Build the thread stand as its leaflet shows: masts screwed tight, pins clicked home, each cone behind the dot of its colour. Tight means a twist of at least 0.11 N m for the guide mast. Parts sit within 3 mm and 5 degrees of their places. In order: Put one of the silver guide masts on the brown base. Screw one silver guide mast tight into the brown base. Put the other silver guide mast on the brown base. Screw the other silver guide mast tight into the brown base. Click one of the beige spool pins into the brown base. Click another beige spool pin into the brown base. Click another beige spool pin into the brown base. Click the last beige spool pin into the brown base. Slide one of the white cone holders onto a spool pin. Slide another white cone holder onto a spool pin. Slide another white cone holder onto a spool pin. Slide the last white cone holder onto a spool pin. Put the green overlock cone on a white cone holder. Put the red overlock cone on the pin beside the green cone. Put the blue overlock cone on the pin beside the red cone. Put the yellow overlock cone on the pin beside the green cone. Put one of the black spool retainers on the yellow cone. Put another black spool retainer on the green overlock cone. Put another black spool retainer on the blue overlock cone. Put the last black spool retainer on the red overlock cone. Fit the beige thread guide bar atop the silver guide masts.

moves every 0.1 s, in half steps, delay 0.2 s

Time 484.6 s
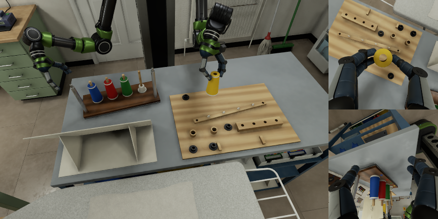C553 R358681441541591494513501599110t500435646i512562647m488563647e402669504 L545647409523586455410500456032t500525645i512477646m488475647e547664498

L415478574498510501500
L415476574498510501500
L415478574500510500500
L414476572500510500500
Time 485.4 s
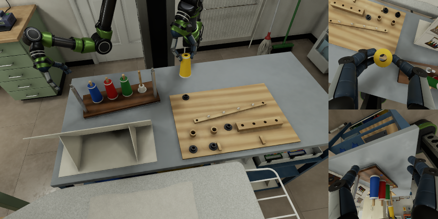C553 R358681441541591494513501599110t500435646i512562647m488563647e402669504 L516639432518585451406500466032t500525645i512477646m488475647e533667505

L402484540501510502500
L396488528503510501500
L391492517505508502500
L391492512505508502500
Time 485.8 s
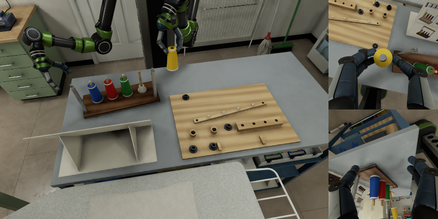C553 R358681441541591494513501599110t500435646i512562647m488563647e402669504 L500637439515586450404500472032t500525645i512477646m488475647e525666507

L393494507505508502500
L399496500505508502500
L409498493
L418500489503504503500
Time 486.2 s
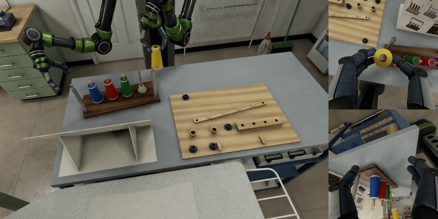C553 R358681441541591494513501599110t500435646i512562647m488563647e402669504 L480636439512587453403501476032t500525645i512477646m488475647e515663505

L431502488503502503500
L440504488503502503500
L451506489
L459506492
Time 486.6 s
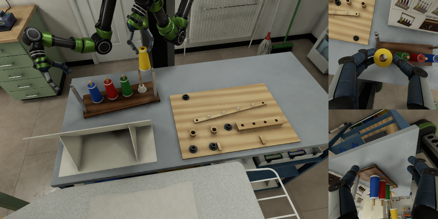C553 R358681441541591494513501599110t500435646i512562647m488563647e402669504 L469637437511589455403501477032t500525645i512477646m488475647e509659504

L474506496
L487506500
hold
L502504504
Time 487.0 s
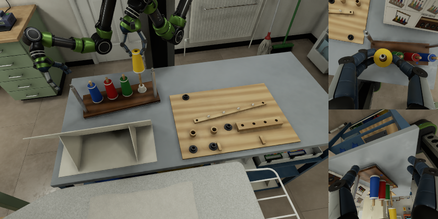C553 R358681441541591494513501599110t500435646i512562647m488563647e402669504 L463638436510589455403500478032t500525645i512477646m488475647e507658504

hold
hold
hold
L503508501502500499500
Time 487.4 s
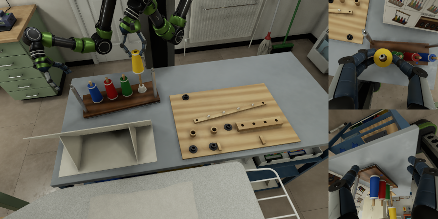C553 R358681441541591494513501599110t500435646i512562647m488563647e402669504 L463639436510589455402500478032t500525645i512477646m488475647e507658505

L503520501504500498500
L502534499505500498500
L500544500
L500550500
L501554502
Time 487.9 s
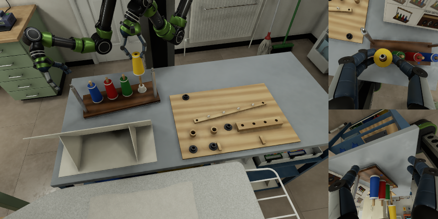C553 R358681441541591494513501599110t500435646i512562647m488563647e402669504 L463645435511590457403502478032t500525645i512477646m488475647e509660506

L503554503
L503554503500500500500
L503554503
L502554504
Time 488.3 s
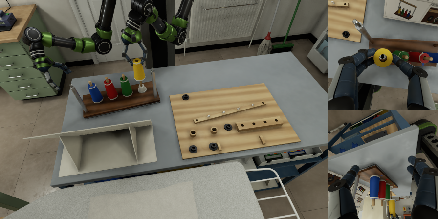C553 R358681441541591494513501599110t500435646i512562647m488563647e402669504 L463654435511590458403502478032t500525645i512477646m488475647e512664510

L502552504
L502552504
L502544504
L500540504
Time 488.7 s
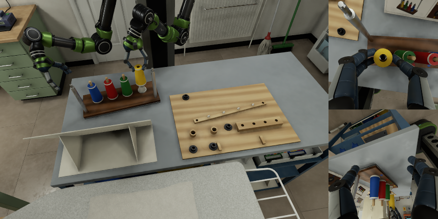C553 R358681441541591494513501599110t500435646i512562647m488563647e402669504 L463662435512590458403502478032t500525645i512477646m488475647e516667514

L500532504
L502528504
L501528502
L501526502
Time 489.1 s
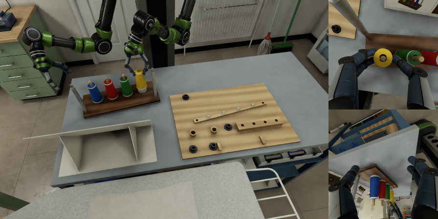C553 R358681441541591494513501599110t500435646i512562647m488563647e402669504 L463668436512590458403502478032t500525645i512477646m488475647e518669517

L501524502
L501518502
L501514502
hold
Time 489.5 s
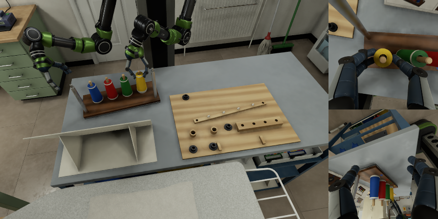C553 R358681441541591494513501599110t500435646i512562647m488563647e402669504 L463673435512590458403502478032t500525645i512477646m488475647e519670519

hold
L502500504
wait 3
L502502504t500492498i500506499m500509498
Lt500497499i500502499m500503499
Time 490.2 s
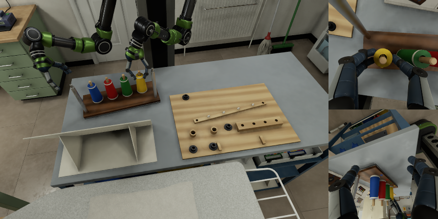C553 R358681441541591494513501599110t500435646i512562647m488563647e402669504 L463674436511590458403502478034t500526645i512476646m488474647e520670519

Lt500501500i500499500m500499500
Lt500502500i500498500m500498500
Lt500503500i500497500m500497500
Lt500504500i500496500m500496500
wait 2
Lt500501500i500498500
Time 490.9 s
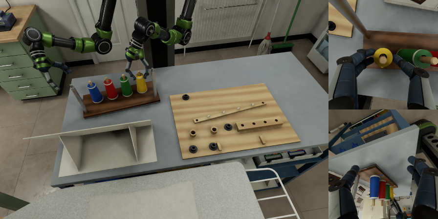C553 R358681441541591494513501599110t500435646i512562647m488563647e402669504 L463674436512590458403502478040t500529645i512473646m488471647e520671520

Lt500501500
Li500498501
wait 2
L501492502t500501500
L501482502
L502464504
L502450505
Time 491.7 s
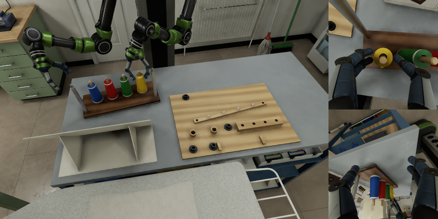C553 R358681441541591494513501599110t500435646i512562647m488563647e402669504 L463673436512590458403502478045t500532645i512469647m488470647e520670519

L503448507
L505450506501498502500
L510450507501496502500
L514446507501494502500
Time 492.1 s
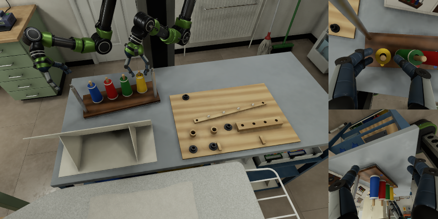C553 R358681441541591494513501599110t500435646i512562647m488563647e402669504 L463667436511590458403502478045t500532645i512469647m488470647e517668516

L530450508502490504500
L549460511504486505500
L575478514506482504500
L592492518510478502500
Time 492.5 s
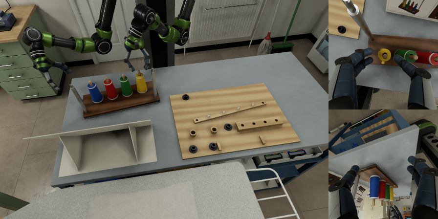C553 R358681441541591494513501599110t500435646i512562647m488563647e402669504 L467658437511591459404500473045t500532645i512469647m488470647e516667514

L600502521511476504500
L600506521511476504500
L596516513511480504500
L590522501513482505500i500501500
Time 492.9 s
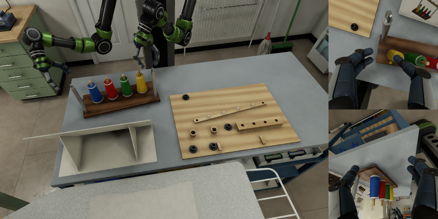C553 R358681441541591494513501599110t500435646i512562647m488563647e402669504 L480657440514593465407500462045t500532645i512469647m488470647e522669515

L587534484513486505500t500497500i500503500m500503500
L583540471514488507500t500498501i500502500m500502500
L580546463514490507500t500497499i500503499m500503499
L577548461514490507500t500499500i500501500m500501500
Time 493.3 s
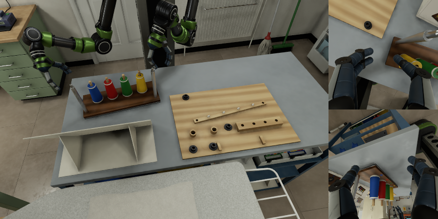C553 R358681441541591494513501599110t500435646i512562647m488563647e402669504 L495661439514595473411500454043t500531645i512471647m488471647e529671516

L575546461514490507500t500497500i500503500m500503500
L575548461514492507500t500499500i500501500m500501500
L573550462513492509500t500497500i500503500m500502500
L569556459512494508500t500501500i500499500m500499500
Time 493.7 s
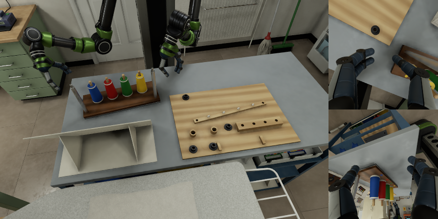C553 R358681441541591494513501599110t500435646i512562647m488563647e402669504 L509671432511598483415500448037t500528645i512473647m488473646e535672514

L561562461512496508500t500501500i500499500
L552566461511498506500i500499500m500499500
L539566469507500506500
L528562479504500505500
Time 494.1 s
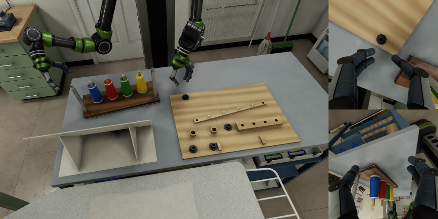C553 R358681441541591494513501599110t500435646i512562647m488563647e402669504 L519679426507599490416501446038t500528645i512473647m488473646e540671513

L516554491
L507546497
L503536501500500500500
L501528502
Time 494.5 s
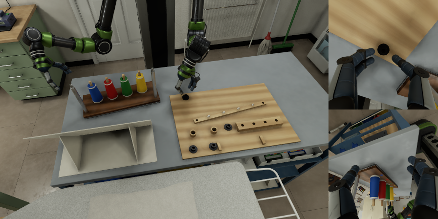C553 R358681441541591494513501599110t500435646i512562647m488563647e402669504 L523690422505600493416500446038t500528645i512473647m488473646e542672514

L501518502
L501512502
hold
hold
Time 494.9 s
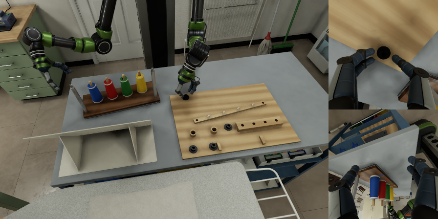C553 R358681441541591494513501599110t500435646i512562647m488563647e402669504 L523694422505600493416500446038t500528645i512473647m488473646e542672515

hold
hold
L503506503t500499500i500501500m500501500
L503512503t500496499i500504499m500503499
L503516503t500500501i500501500m500500501
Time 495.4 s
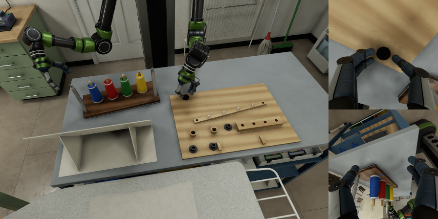C553 R358681441541591494513501599110t500435646i512562647m488563647e402669504 L523695422505600493416500446038t500528645i512473647m488473646e542672515

L502512504t500497500i500503500m500502500
L502508504t500498501m500502501
Lt500498500m500502500
Lt500494499i500504499m500505499
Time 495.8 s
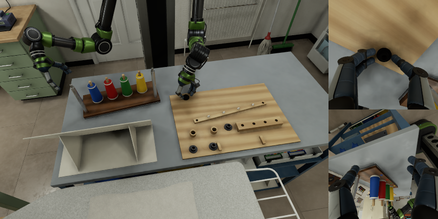C553 R358681441541591494513501599110t500435646i512562647m488563647e402669504 L523697423505600493416500446033t500525645i512476646m488475647e542673516

Lt500499500i500501500m500502500
Lt500495500i500504500m500505500
hold
Lt500496500i500504500m500505500
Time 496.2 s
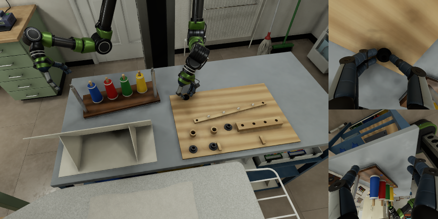C553 R358681441541591494513501599110t500435646i512562647m488563647e402669504 L523698423505600493416500446027t500522645i512479646m488478647e542673516

Lt500495500i500504500m500505500
Li500504500m500505500
Lt500495500i500504500m500505500
Lt500501500i500504500m500505500
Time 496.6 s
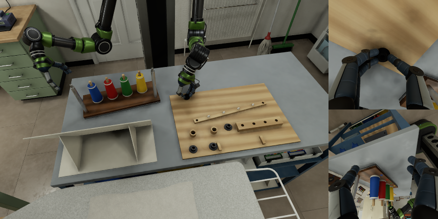C553 R358681441541591494513501599110t500435646i512562647m488563647e402669504 L523698423505600493416500446016t500517645i512483646m488484647e542673516

Li500504500m500500499
Lt500496499i500501500m500502499
Lt500491497i500502499m500504498
Lt500490497
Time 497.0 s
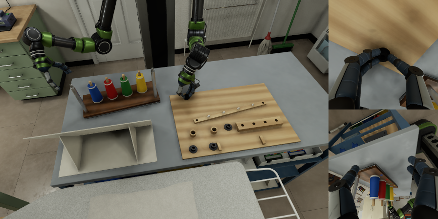C553 R358681441541591494513501599110t500435646i512562647m488563647e402669504 L523698423505600493416500446015t500518646i512486647m488485646e542673516

Lt500492497i500504498m500505498
L501498502t500494498
L501488502m500506498
L501476502
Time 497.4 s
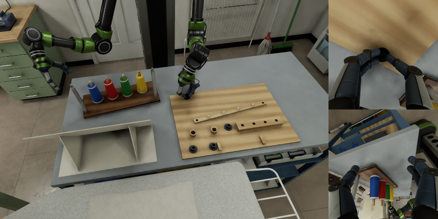C553 R358681441541591494513501599110t500435646i512562647m488563647e402669504 L523698423505600493416500446013t500515645i512485646m488485646e542673516

L499462503
L496452506
L488444512497500499500
L479438521497500497500
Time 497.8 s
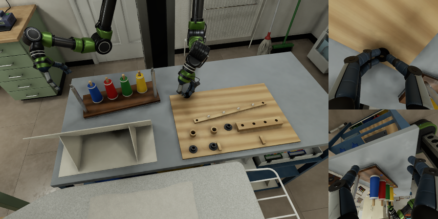C553 R358681441541591494513501599110t500435646i512562647m488563647e402669504 L522692423505600493416500446013t500515645i512485646m488485646e542672515

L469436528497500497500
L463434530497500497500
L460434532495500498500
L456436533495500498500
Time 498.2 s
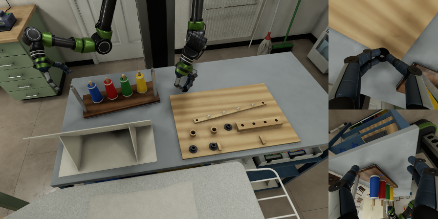C553 R358681441541591494513501599110t500435646i512562647m488563647e402669504 L517681427506599491416500446013t500515645i512485646m488485646e540672514

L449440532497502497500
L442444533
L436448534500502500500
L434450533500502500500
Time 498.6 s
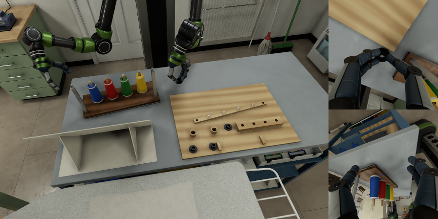C553 R358681441541591494513501599110t500435646i512562647m488563647e402669504 L510672431508599488416500446013t500515645i512485646m488485646e536671513

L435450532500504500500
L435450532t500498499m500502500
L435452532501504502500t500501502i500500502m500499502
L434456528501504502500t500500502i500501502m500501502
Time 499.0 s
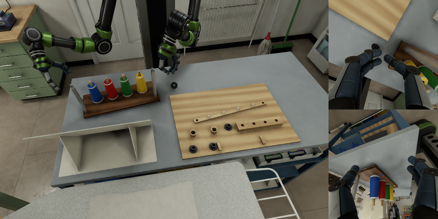C553 R358681441541591494513501599110t500435646i512562647m488563647e402669504 L497663437508599488415501448003t500509643i512489645m488490645e530669510

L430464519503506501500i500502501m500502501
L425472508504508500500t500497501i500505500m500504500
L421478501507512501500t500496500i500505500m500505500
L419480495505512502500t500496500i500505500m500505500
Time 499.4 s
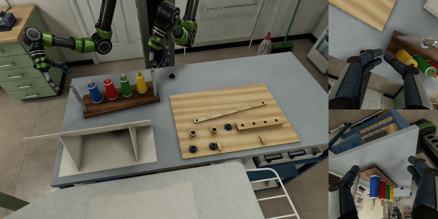C553 R358681441541591494513501599110t500435646i512562647m488563647e402669504 L485658439507599490413501451000t500509645i512491647m488492646e524666507

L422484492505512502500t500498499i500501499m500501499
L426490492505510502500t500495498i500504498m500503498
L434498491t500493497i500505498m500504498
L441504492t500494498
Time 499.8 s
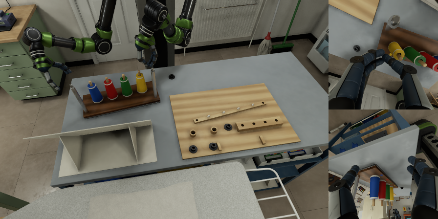C553 R358681441541591494513501599110t500435646i512562647m488563647e402669504 L473656438506600492410502456000t500506645i512494646m488495646e517661502

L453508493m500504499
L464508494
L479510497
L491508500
